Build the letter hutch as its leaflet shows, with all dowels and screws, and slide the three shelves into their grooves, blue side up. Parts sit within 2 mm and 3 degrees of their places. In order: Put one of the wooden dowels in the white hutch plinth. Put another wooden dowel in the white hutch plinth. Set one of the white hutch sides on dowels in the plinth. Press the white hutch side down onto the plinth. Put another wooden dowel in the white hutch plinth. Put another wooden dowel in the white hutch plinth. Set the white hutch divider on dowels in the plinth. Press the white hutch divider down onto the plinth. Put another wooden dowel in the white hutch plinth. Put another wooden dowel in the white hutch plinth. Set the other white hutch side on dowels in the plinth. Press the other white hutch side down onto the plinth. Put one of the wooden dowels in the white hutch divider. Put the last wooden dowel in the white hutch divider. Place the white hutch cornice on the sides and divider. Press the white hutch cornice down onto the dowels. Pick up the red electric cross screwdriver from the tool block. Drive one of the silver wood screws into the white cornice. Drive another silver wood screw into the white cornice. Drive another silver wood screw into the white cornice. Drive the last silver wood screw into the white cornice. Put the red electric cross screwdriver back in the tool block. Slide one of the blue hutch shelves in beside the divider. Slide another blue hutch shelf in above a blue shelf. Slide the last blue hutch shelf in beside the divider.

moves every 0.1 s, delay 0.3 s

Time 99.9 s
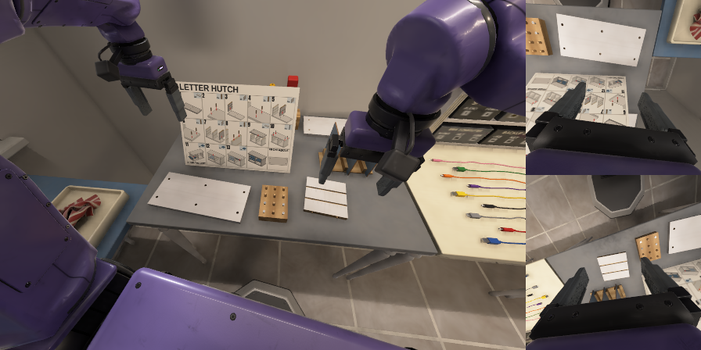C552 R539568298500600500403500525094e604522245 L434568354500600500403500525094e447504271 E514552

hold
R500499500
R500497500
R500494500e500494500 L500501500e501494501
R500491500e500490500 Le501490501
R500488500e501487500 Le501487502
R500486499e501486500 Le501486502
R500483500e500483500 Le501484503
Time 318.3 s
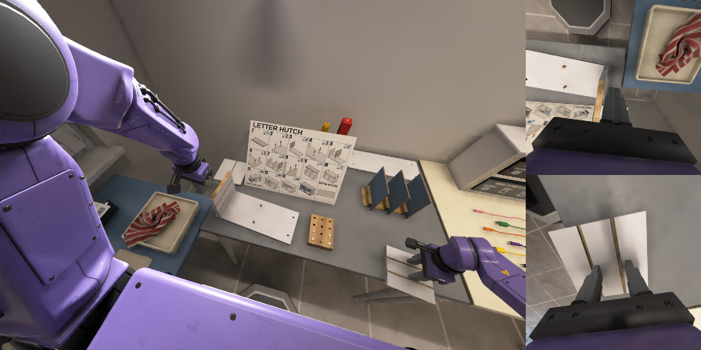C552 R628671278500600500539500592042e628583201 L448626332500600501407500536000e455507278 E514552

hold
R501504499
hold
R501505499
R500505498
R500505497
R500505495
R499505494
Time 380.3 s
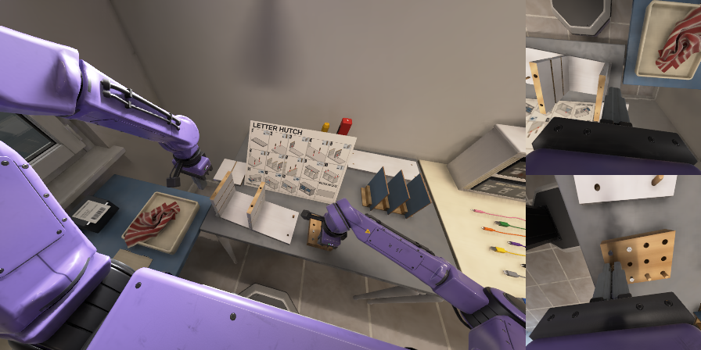C552 R552663302500600500526500596006e616611247 L448623335500600500407500537000e438506280 E514552

R486499503500481499500e493501513
R485501504500480500500
R485502504500480500500
R486502504500480501500
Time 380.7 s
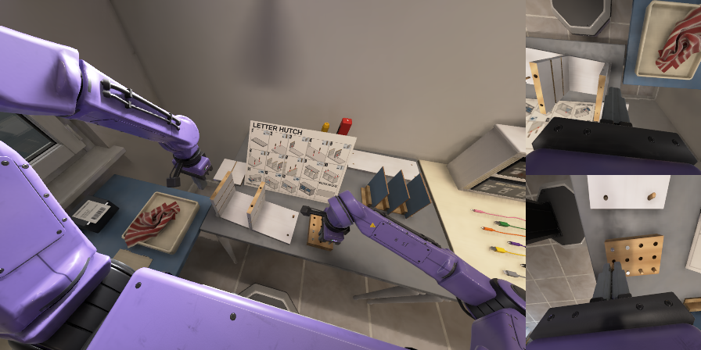C552 R550656302500600500517499599006e616608251 L448623335500600500407500537000e438506280 E514552

R486502504500480500500
R486501504500480500500
R485502503500480500500
R485502503500480501500
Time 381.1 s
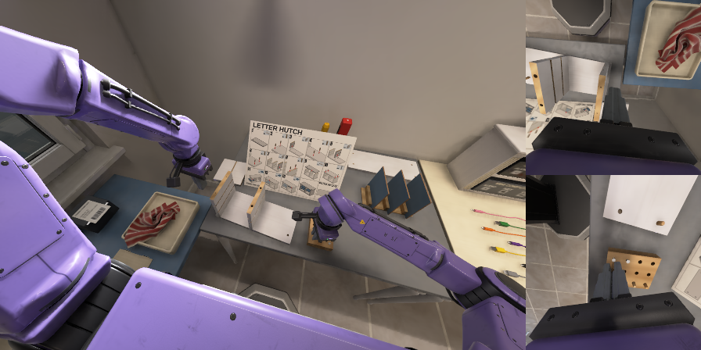C552 R544656304500600500488500599006e613608257 L448623335500600500407500537000e438506280 E514552

R485503504500480501500e491501511
R485503504500480500500e490501511
R485504504500480500500
R484504505501481500500
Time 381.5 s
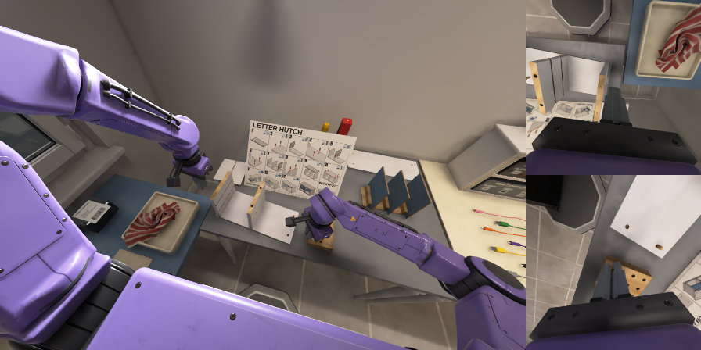C552 R539657305500600500465500594006e611607261 L448623335500600500407500537000e438506279 E514552

R477506507501486500500
R471508508500492500500
R471508507
R478506505
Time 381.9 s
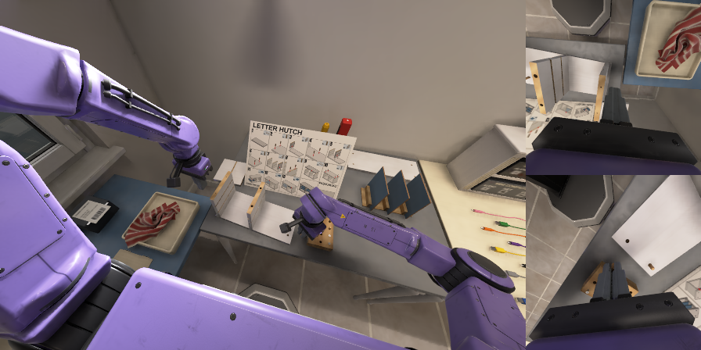C552 R533659307500600501440499580006e605607267 L448624335500600500407500537000e438506280 E514552

R488503503
hold
hold
hold
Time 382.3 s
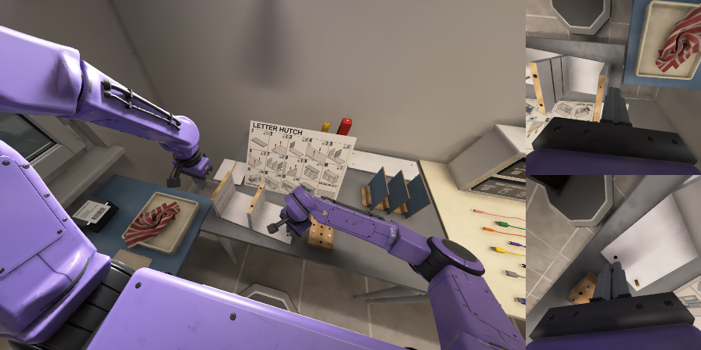C552 R523662310500600500437500577006e598608272 L448624335500600500407500537000e438506280 E514552

hold
hold
R500503500
R500508499e499507497
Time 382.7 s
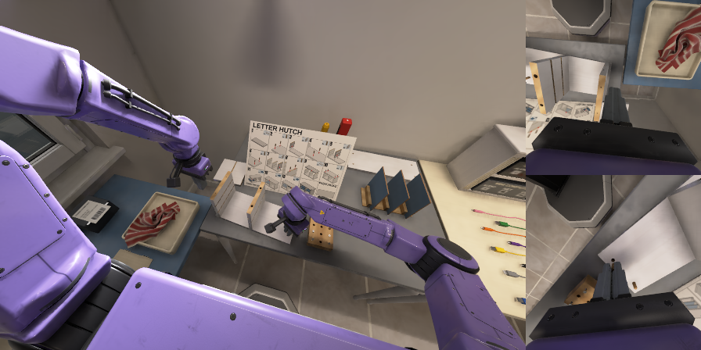C552 R523662310500600500437500578006e598608273 L448623335500600500407500537000e438506280 E514552

R500511499e498509496
R500511499
R500507500
hold
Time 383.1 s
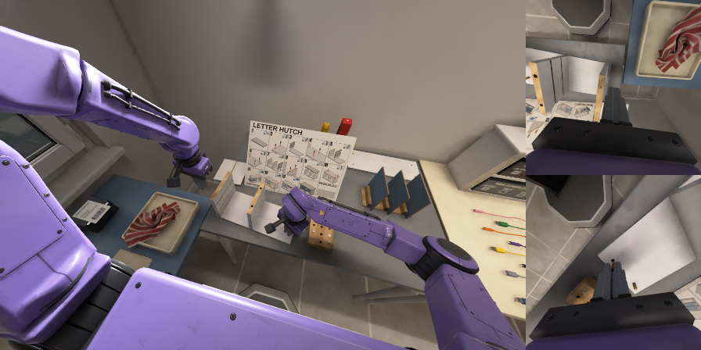C552 R523663310500600500437500578006e598609272 L448623335500600500407500537000e438506280 E514552

hold
hold
R500501499
hold
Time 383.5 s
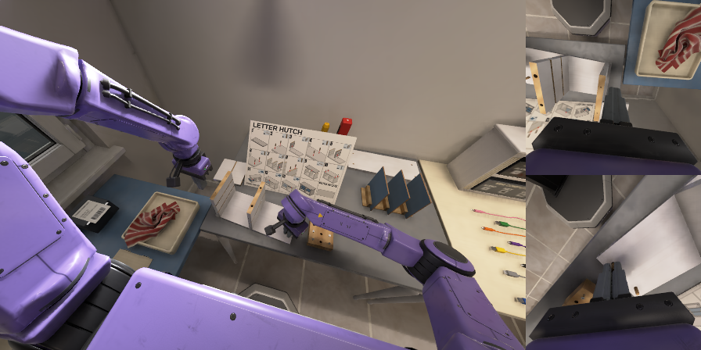C552 R523666310500600500437500578006e597611271 L448623335500600500407500537000e438506279 E514552

R500502500
hold
R500502500
R500502499
R500502499
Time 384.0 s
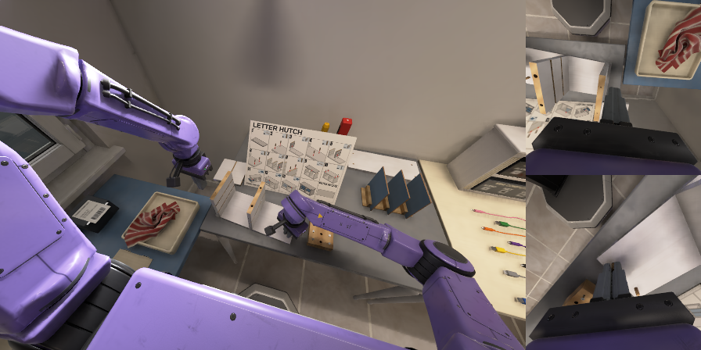C552 R523666310500600500437500578006e597611271 L448623335500600500407500537000e438506280 E514552

R500502499
hold
R500503500
R500503500
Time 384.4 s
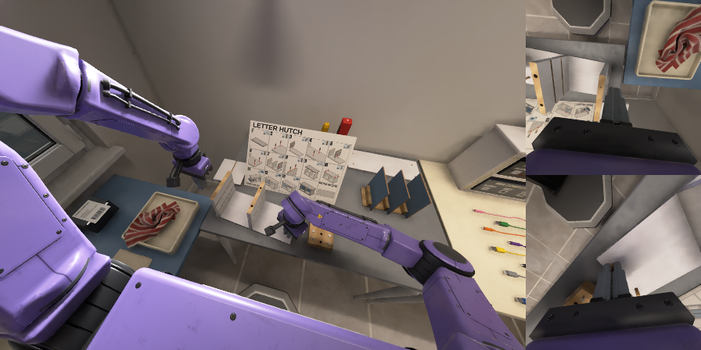C552 R523667310500600500437500578006e597611271 L448623335500600500407500537000e438506280 E514552

R500504500
hold
R500504499
R500504499
R500505499
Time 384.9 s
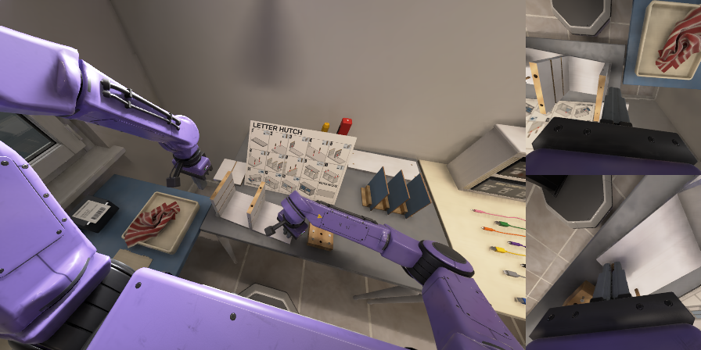C552 R523667310500600500437500578006e597612271 L448623335500600500407500537000e438506280 E514552

hold
R500505500
R500505500
R500506500
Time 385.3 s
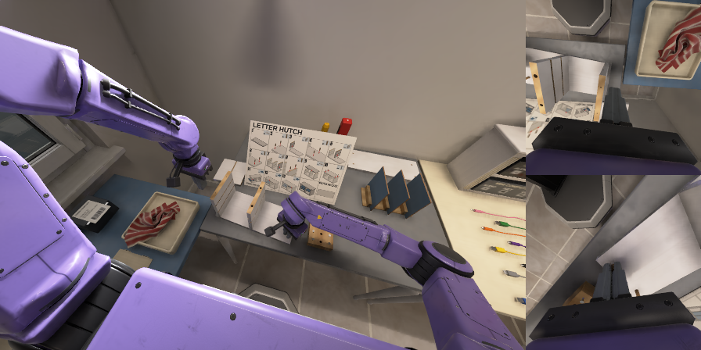C552 R523668310500600501437499578006e597612271 L448623335500600500407500537000e438506280 E514552

hold
R500507500
hold
R501507500
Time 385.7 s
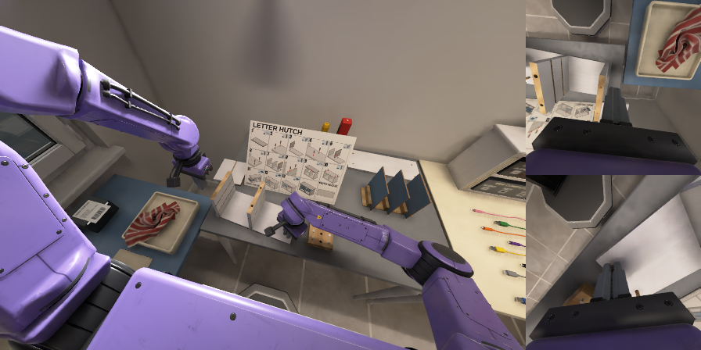C552 R522668310500600501437499578006e597612271 L448623335500600500407500537000e438506280 E514552

R501508500
R501508500
R501509500
R501509500
hold
R501508500
